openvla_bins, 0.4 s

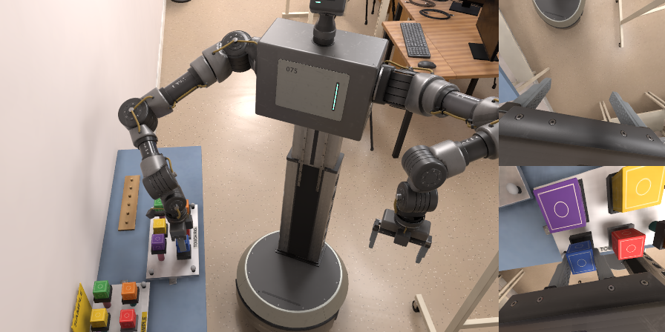R -222 256 1543, 6 76 65, -10 -64 76, 39. L 380 219 1201, -2 72 70, 93 27 -26, 110. Base. Camera 1359, 2 -72 -70

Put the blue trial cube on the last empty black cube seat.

128 130 130 128 128 128 0 128 128 128 128 128 128 255 128 128 128
